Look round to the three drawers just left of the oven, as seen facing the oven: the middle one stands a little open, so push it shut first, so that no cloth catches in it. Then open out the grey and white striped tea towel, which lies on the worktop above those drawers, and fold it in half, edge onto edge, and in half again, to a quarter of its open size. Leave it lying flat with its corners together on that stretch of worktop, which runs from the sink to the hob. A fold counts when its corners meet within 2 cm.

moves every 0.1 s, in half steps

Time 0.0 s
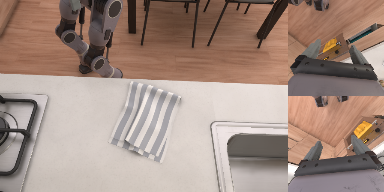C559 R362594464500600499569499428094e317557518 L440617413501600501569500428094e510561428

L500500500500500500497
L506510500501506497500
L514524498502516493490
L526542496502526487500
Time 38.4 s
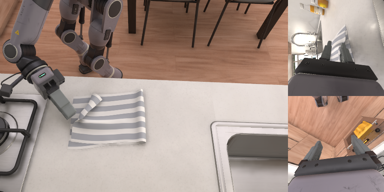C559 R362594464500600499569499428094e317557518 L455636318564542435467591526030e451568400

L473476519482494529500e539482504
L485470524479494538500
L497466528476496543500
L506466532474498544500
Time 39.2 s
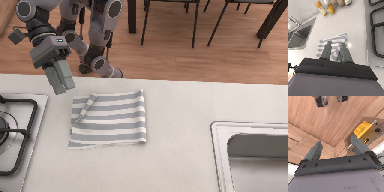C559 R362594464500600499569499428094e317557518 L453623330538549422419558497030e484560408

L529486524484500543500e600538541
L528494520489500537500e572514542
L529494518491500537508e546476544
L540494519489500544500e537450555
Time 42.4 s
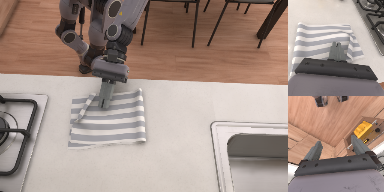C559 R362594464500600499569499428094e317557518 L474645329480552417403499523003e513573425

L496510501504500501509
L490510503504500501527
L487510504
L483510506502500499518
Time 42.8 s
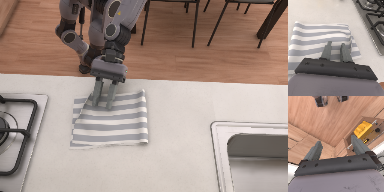C559 R362594464500600499569499428094e317557518 L472645330480552417403498523044e512573425

L477508507
L479508507503500501518
L477508507
L479508507502500499518
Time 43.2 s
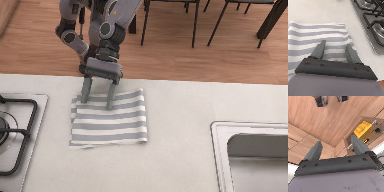C559 R362594464500600499569499428094e317557518 L467645331480552417403498523079e511573424

L477508507
L479506507503500501509
L481506506
L487506504
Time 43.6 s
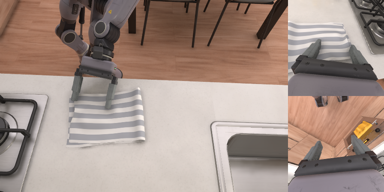C559 R362594464500600499569499428094e317557518 L464645332480552417403499522092e511574423

L490506503
L490506503
L490506503
L490502503
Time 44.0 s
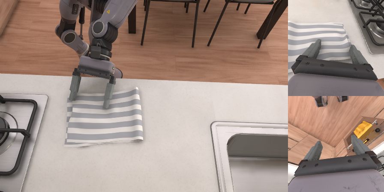C559 R362594464500600499569499428094e317557518 L463645332480552417403499522092e510574423

L492494507
L495480512502500499497
L501460516
L509446520500498500480
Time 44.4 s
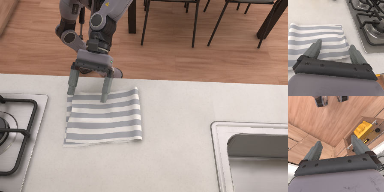C559 R362594464500600499569499428094e317557518 L462639335480553417402499522075e511570425

L534440521498490501500e512452538
L559440519497480499479
L577442517497476499500
L580446514496476499489
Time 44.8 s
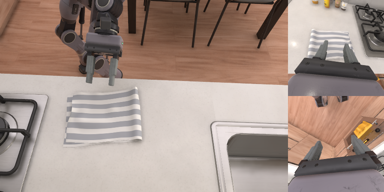C559 R362594464500600499569499428094e317557518 L475626339493551414400500508040e513559433

L569456511496478499500
L551470509497484499500
L528484503
L509494501500498500500
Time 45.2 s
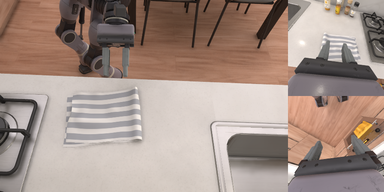C559 R362594464500600499569499428094e317557518 L484621340501550413400500499040e513553439

hold
hold
L484510495500498500500
L465520490
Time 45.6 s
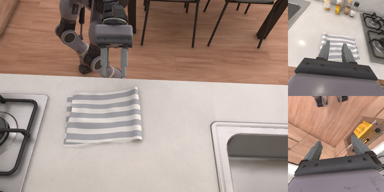C559 R362594464500600499569499428094e317557518 L482622340502550413400500498040e513553438

L446530484503498501500
L434534479503496503500
L427538477
L425540476503496501500e488574443
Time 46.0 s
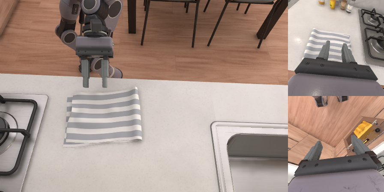C559 R362594464500600499569499428094e317557518 L468629335503551414400499496040e510562428

L427540477503496501500e487586447
L431540480503496503500
L444540484
L463542489
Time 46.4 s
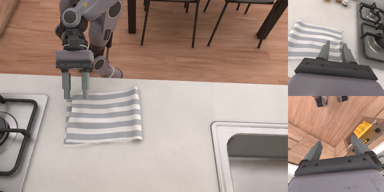C559 R362594464500600499569499428094e317557518 L455638331504553415400498494040e507580418

L481538494
L493532498
L498526501
L500520500
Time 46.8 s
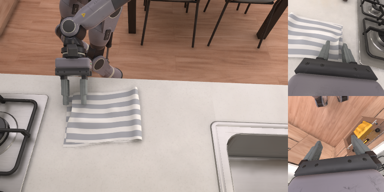C559 R362594464500600499569499428094e317557518 L453645331504553415400498494040e505586415

L500510500500498500500
hold
hold
hold
L503504501501500502492
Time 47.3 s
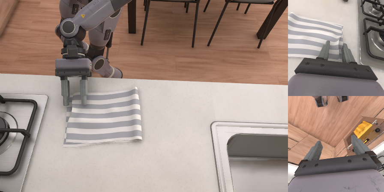C559 R362594464500600499569499428094e317557518 L453645331505552415400498493040e505587415

L503504501501500502486
L504506501
L504506501502500499479
L504504501
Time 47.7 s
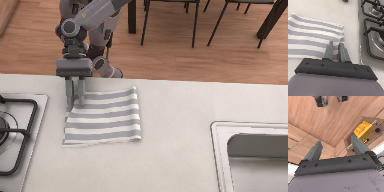C559 R362594464500600499569499428094e317557518 L454645331505552415400497493020e505587415

L504504501502500499490
L504504501502500499490
L505504503502500499495
hold
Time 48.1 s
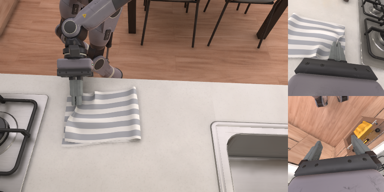C559 R362594464500600499569499428094e317557518 L454645331505553415400498493002e505586416

L504506501
hold
hold
hold
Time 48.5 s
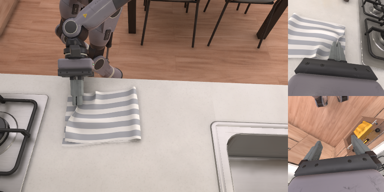C559 R362594464500600499569499428094e317557518 L455645331505552415400498493002e505586416

L497500499502498499500
L495494497501496497500
L488492495501494496500
L486492496501492497507
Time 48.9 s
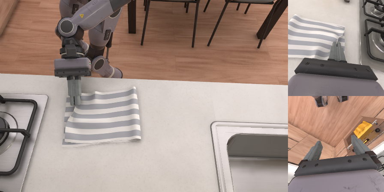C559 R362594464500600499569499428094e317557518 L453644330509553416401500490002e504588415

L489494497
L493496498500498500513
L496498499
L494498500500500500507
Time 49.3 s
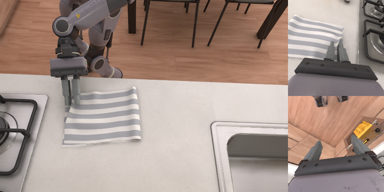C559 R362594464500600499569499428094e317557518 L452643330510553416401500488022e503591414

hold
L494498502
L489496506
L483488512
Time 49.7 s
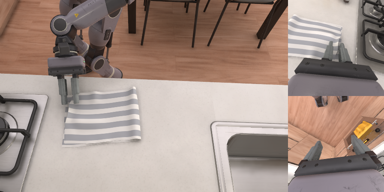C559 R362594464500600499569499428094e317557518 L450642331510553416401500488022e503592414

L478468524
L480448536500500500503
L507432540498502501500
L537430536498504501509
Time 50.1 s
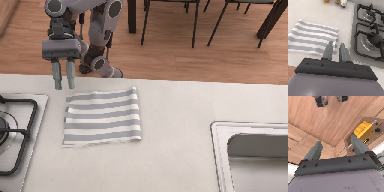C559 R362594464500600499569499428094e317557518 L449631338509552415401500489031e505586415

L573446523497508499500
L595466507497510499506
L608476501497510499500e524404574
L605478500498508501503
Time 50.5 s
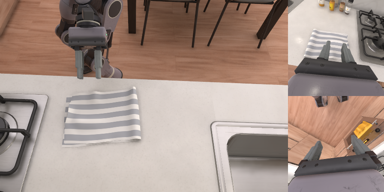C559 R362594464500600499569499428094e317557518 L469623340504551414400500496040e511561429

L587482501498506501500
L563488501499506498500
L534496500
L513498500500500500500
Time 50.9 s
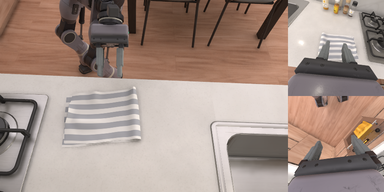C559 R362594464500600499569499428094e317557518 L480621340501550414400500499040e514555438

L500500500
hold
hold
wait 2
L499500498
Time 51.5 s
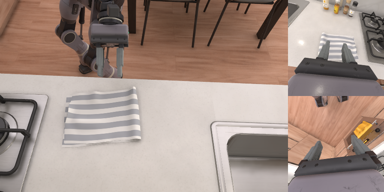C559 R362594464500600499569499428094e317557518 L480621340501550413400500498040e514555438

hold
hold
hold
L510510491500498500500
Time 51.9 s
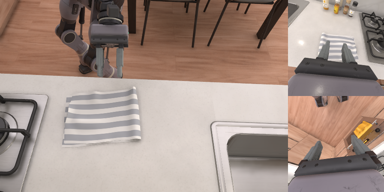C559 R362594464500600499569499428094e317557518 L480621340501550413400500498040e513555438

L522522478502496499500
L537538465502494499500
L548546455503492501500
L552550454503492501500
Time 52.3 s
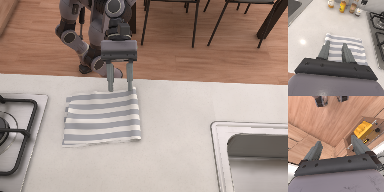C559 R362594464500600499569499428094e317557518 L489629332505551414400500493040e513560433

L550550454504492499500
L540550466504492499500
L526546477
L513540489
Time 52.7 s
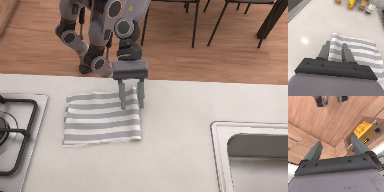C559 R362594464500600499569499428094e317557518 L496640325509553416401500489040e512568427

L505534496
L500524500
L500518500500498500493
L498510501
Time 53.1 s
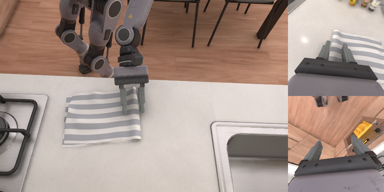C559 R362594464500600499569499428094e317557518 L496645325510553416401500489040e512572425

L496504501500500500486
hold
L496500499500500500490
L496500499500500500490
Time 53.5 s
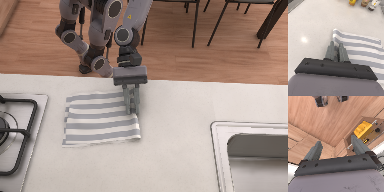C559 R362594464500600499569499428094e317557518 L495645325510553416401500489016e512572425

L496500499500500500495
hold
L497500499500500500494
L496500499500500500494
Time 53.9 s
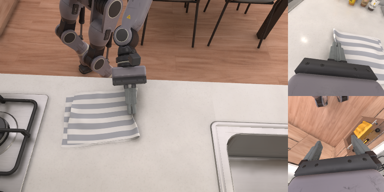C559 R362594464500600499569499428094e317557518 L495645325510553416401500489002e511572424

hold
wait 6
L503500501500500500507
L504498501500500500514
L504496501
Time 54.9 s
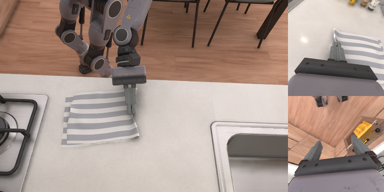C559 R362594464500600499569499428094e317557518 L495644325510553416401500489002e511572425

L506496500500500500522
L504498501
L505496503
L506494506
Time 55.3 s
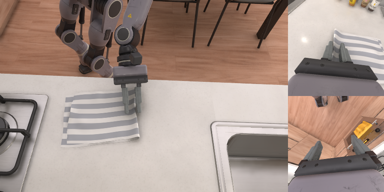C559 R362594464500600499569499428094e317557518 L496644325510553416401500489024e512571425

L507486515
L504466524
L496444533500500500503e509454535
L467442534e505458530
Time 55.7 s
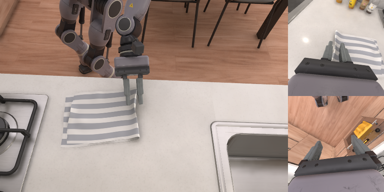C559 R362594464500600499569499428094e317557518 L497637330510553416401500489024e513565430

L435456527500502500506
L413476518
L405492512500502500503
L403498511
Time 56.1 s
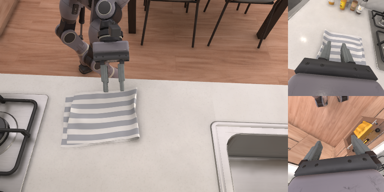C559 R362594464500600499569499428094e317557518 L480630334509553416400500490033e512562429

L403498511501500502504
L403498511
L405500512500502500500
L423498508
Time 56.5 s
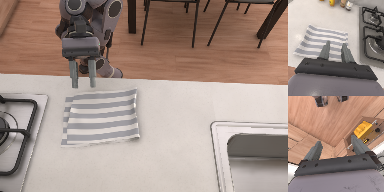C559 R362594464500600499569499428094e317557518 L459630337508553416400500491037e509572422

L445498505
L472500503
L490500501
hold
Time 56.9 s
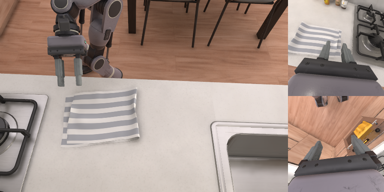C559 R362594464500600499569499428094e317557518 L452630338508553416400500491037e507579418

hold
L496530489499500504500
L492558482500500506500
L493564485
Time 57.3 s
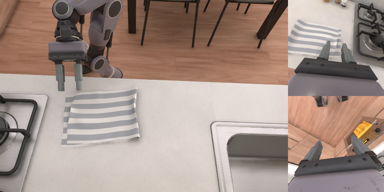C559 R362594464500600499569499428094e317557518 L451636336506553416400498491037e506583417

L498546492499502503500
L499536498
L500532500
L500520500
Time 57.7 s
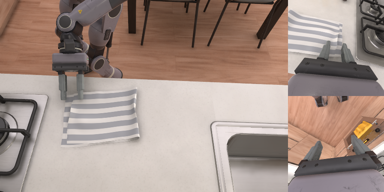C559 R362594464500600499569499428094e317557518 L451644335505553415400497492037e505587415

hold
hold
hold
L501506502503500501495
L503506501503500501488
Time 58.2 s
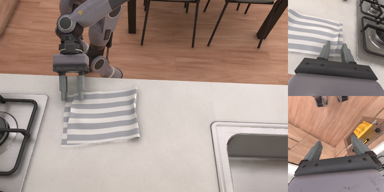C559 R362594464500600499569499428094e317557518 L451644335505552415400496492037e505587415

L504506501
L505506503502498499482
L505506503
L503506501502500499490
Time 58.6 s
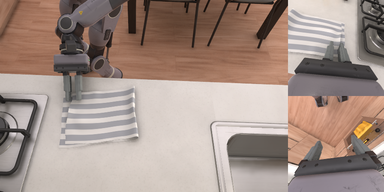C559 R362594464500600499569499428094e317557518 L451645335506552415400497491010e505587415

L504506501502500499490
L504506501503500501495
L505506503
L505506503
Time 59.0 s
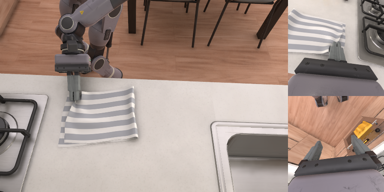C559 R362594464500600499569499428094e317557518 L452645335505553415400496492002e505586416

hold
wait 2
L500502500501500497500
L500498500501500496500
L495494497503498495500
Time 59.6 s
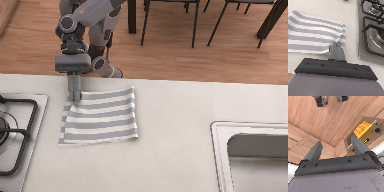C559 R362594464500600499569499428094e317557518 L452644335506553415400498492002e505586416

L489490497503498495500
L486492496501498497500
L484496497499498498500
L484498497499496498500
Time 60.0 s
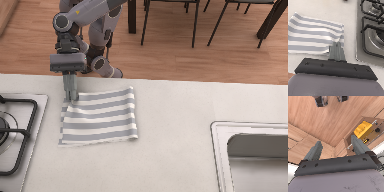C559 R362594464500600499569499428094e317557518 L450643334508553416400500490002e504590414

L482498497500496500500
L487498498
L493498498
L496500499
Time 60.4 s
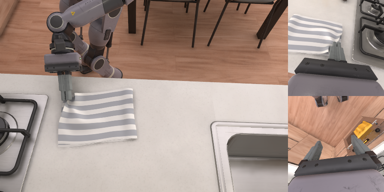C559 R362594464500600499569499428094e317557518 L447643334510553416401500488002e502594413

L497500499
hold
hold
L490502501
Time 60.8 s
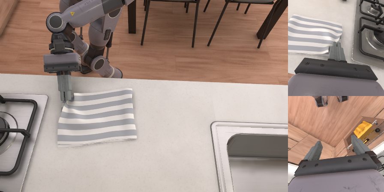C559 R362594464500600499569499428094e317557518 L446643334510553416401500488002e502594413

L482504502500498500507
L484502501
L491500499500500500513
hold
